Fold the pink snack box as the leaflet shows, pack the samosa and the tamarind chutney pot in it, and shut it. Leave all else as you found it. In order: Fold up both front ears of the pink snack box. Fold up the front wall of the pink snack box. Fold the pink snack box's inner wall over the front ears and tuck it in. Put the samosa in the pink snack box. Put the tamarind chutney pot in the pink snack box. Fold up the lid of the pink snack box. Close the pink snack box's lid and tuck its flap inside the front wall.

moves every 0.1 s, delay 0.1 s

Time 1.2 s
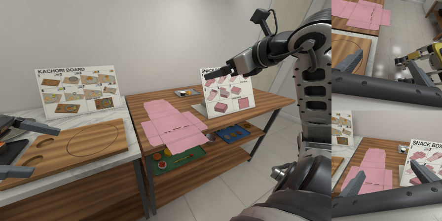C530 R548518356463542583581471551110e604556301 L431552298576559528533502406110e383557221 E466530

hold
R500498500 L500498500
R500492500e500492500 L500492500e500492500
R500484500e500484500 L500484500e500483500
R500477500e500477500 L500477500e500478500
R500473500e501473501 L500473500e500476502
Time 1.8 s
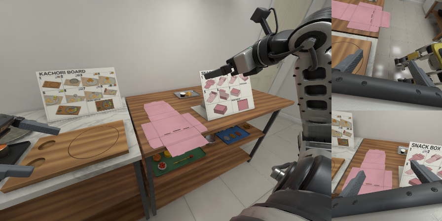C530 R548517356463542583581471551110e604555301 L431551298576559528533502406110e383557221 E466530

R500474500e501474501 L500474500e500476502
R500478500e500479500 L500479500e500479500
R500479500e500479500 L500479500e500478500
R500479500e500479500 L500478500e500478500
R500479500e500479500 L500479500e500479500
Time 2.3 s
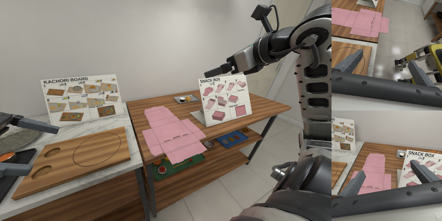C530 R548516356463542583581471551110e605554302 L431550298576559528533502406110e383556222 E466530

R500480500e500480500 L500480500e500480499
R500484500e499484499 L500484500e500482499
R500490500e499491498 L500490500e500487498
R500497500 L500497500
hold
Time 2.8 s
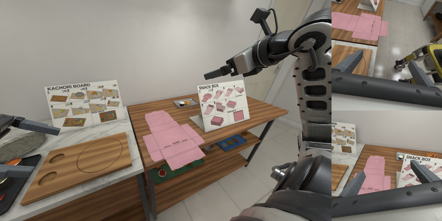C529 R548518356463542583581471551110e604556301 L431552298576559528533502406110e383557221 E466530

hold
hold
hold
B500500498
B499500494
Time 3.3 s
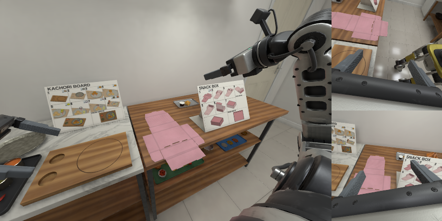C530 R548517356463542583581471551110e604556301 L431552298576559528533502406110e383557221 E466530

B499500487
B498500480
R501500500 B498500473
B497500466
B497500460
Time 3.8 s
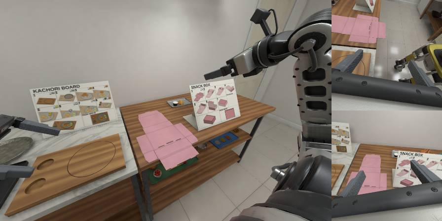C530 R548517356463542583581471551110e604556301 L431552298576559528533502406110e383557221 E466530

R501500500 L501500501 B496500454
B495500448
B495500442
B494501438
R500500500 B494501433
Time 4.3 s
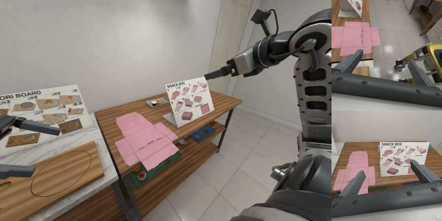C530 R548517356463542583581471551110e604556301 L431552298576559528533502406110e383557221 E466530

B494500429
B494500425
B493501422
B493501419
R501499499 B493500417
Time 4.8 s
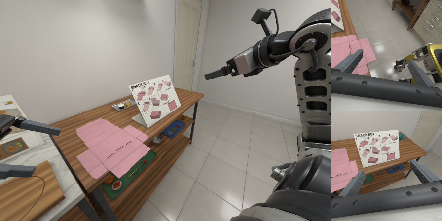C530 R548517356463542583581471551110e604556301 L431552298576559528533502406110e384557222 E466530

R501500500 B492500416
B492501415
B492501415
L500500500 B493501415
B493500416
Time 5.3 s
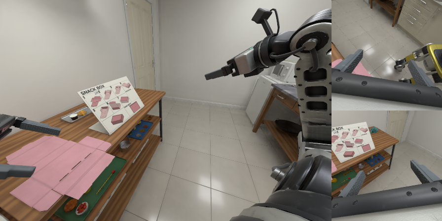C530 R548517356462542583581471551110e604557301 L431552298576559528533502406110e384557222 E466530

B493500417
B493500419
B493501421
B493501424
B494501428
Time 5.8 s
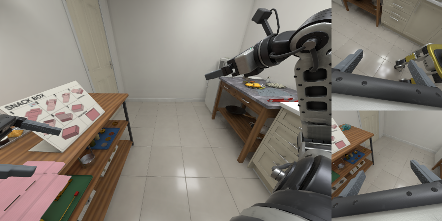C530 R548517356462542583581471551110e604557301 L431552298576559528533502406110e384557222 E466530

B494500433
L499500500 B494500437
R499500500 B495500442
B496500447
B496500453
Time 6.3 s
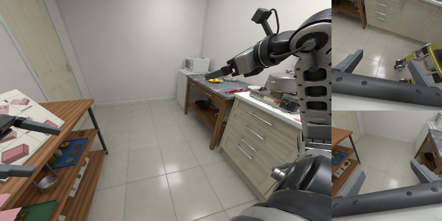C530 R548517356462542583581471551110e604556301 L431552298576559528533502406110e383557222 E466530

B496500459
R500500500 L500500499 B497500466
B498500472
R499500501 L499500500 B498500479
B498500486
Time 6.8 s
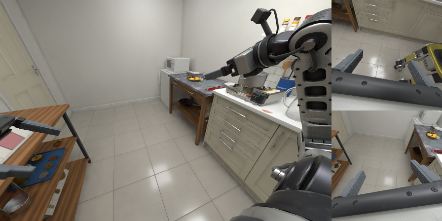C530 R548517356463542583581471551110e604556301 L431552298576559528533502406110e383557221 E466530

R499500500 L499500499 B499500493
L499500499 B503500498
B511500500
B522500500
B534500500
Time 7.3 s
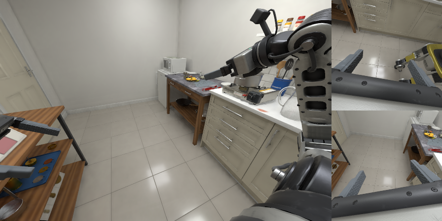C529 R548517356463542583581471551110e604556302 L430552298576559528533502406110e383557222 E466530

B543500500
B551500500
B558500500
B563500500
B566500500
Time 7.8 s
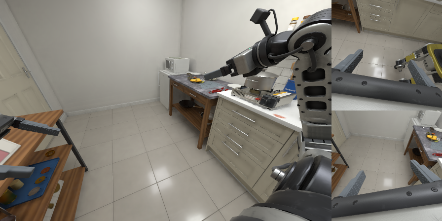C530 R548517356463542583581471551110e604556301 L430552298576559528533502406110e383557221 E466530

B568500500
B567500500
B564500500
B560500500
B554500500
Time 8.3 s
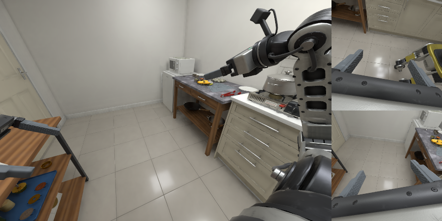C530 R548517356463542583581471551110e604556301 L430552298576559528533502406110e383557221 E466530

B546500500
B536500500
B526500501
B516500501
hold
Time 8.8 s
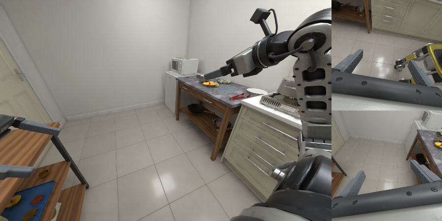C530 R548518356463542583581471551110e604556301 L431552298576559528533502406110e384557221 E466530

B500501505
B499500513
B500500522
B501500530
R499500501 B501500538
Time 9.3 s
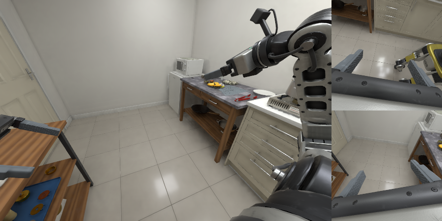C530 R548518356463542583581471551110e604556301 L430552298576559528533502406110e383557221 E466530

L499500499 B500500545
R499500500 B500500552
B500500558
B500500564
B500500569
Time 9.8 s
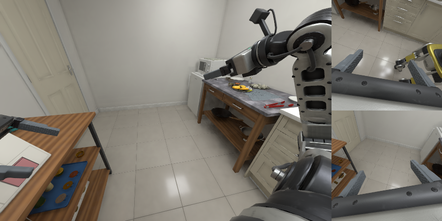C530 R547517356463542583581471551110e604556301 L430552298576559528533502406110e383557221 E466530

B500500574
R499500500 B500500577
B500500580
L500500499 B500500582
B500500583
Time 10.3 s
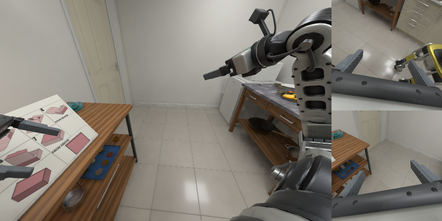C530 R547518356463542583581471551110e604556301 L430552298576559528533502406110e383557221 E466530

B500500583
B500500583
B500500582
B500500580
B500500576
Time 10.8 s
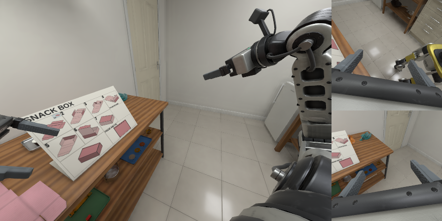C530 R547517356463542583581471551110e604556301 L430552297576559528533502406110e383557221 E466530

B500500572
B500500568
B500500563
B500500557
R501500500 B500500550
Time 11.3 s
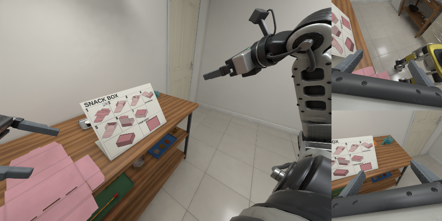C530 R547517356463542583581471551110e604556301 L430552297576559528533502406110e383557221 E466530

L500500501 B500500543
B500500535
B500500528
R501500499 L501500500 B500500520
B500500511
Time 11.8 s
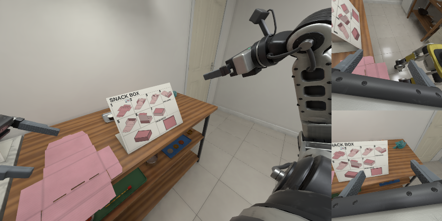C530 R547517356463542583581471551110e604556301 L430552298576559528533502406110e383557221 E466530

R501500500 L501500501
R501500500
hold
hold
hold
E505501
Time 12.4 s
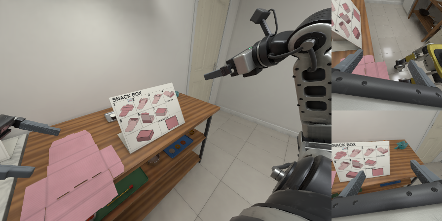C530 R548517356463542583581471551110e604556301 L430552298576559528533502406110e383557221 E466530

E524506
E555513
E589521
E617528
E633532
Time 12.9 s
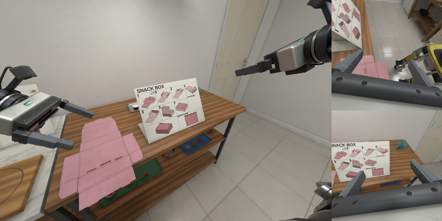C534 R585516335490542590593471524110e622555266 L455550316581559503502502400110e387556258 E484534

E634532
E620529
E592522
E556514
hold
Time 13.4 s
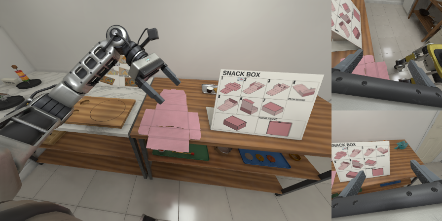C542 R630513271542542580590471468110e621552193 L512547328569559457446502416110e422553317 E518542

hold
hold
hold
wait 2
R489504508499489502500 L501495503497503490496
R477508517498478505495 L503489506493506480488
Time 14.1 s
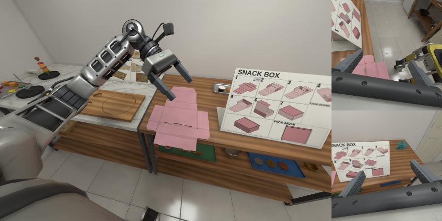C543 R630513267543542580590471467110e620552189 L515547327568558455443502418109e425554320 E520543

R466511526498468509500 L505484507486506472500
R458512529499461511496 L507481505479503468493
R452510529502459514500 L507483504472497470500
R448505528505460517495 L507487504467492475492
R446499528509462521500 L507492504464487481500
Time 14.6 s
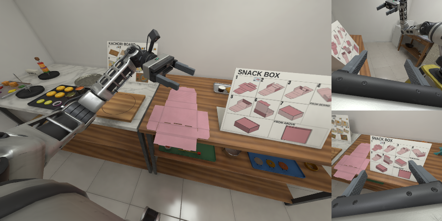C543 R609518282478544587595489529096e621552192 L518538330582499443444502418083e428572312 E520543

R446493527512466525494 L507498506462484487494
R450485526514473530500 L506506510462481494500
R456478526516480534493 L504514513462479500493
R465472528518489538500 L500522515464478506500
R474469532517498540493 L497529516467478510494
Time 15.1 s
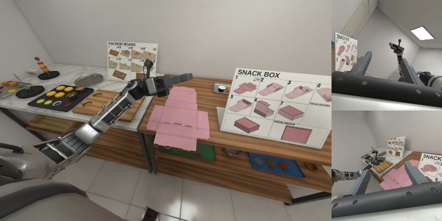C543 R584511296426497568566517573083e621559203 L521541335592462491471450419070e418585293 E520543

R487472536513507538500 L494534516471479514500
R499479540508515535494 L491537514476481517497
R506491542502519528500 L488534512482485517500
R508502542498520522495 L486531511487487516496
R507516543494520517500 L484529510490488516500e483445516
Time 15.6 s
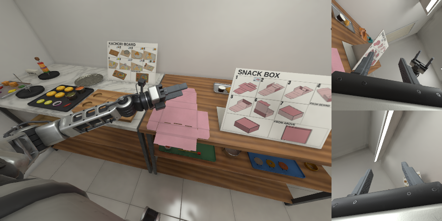C543 R581501317460448575562544564065e616570219 L517559342594495533514417446057e397560298 E520543

R505530545490521514494e512475518 L482530509492489517495e489456510
R501544544485520509500e508477522 L478536507493489521500e493463506
R495556541480518504496e502486525 L471542508494487526495e495469504
R488563533478514500500e497494525 L463549506497486532500
R482567526477511497496 L455552504502486537495
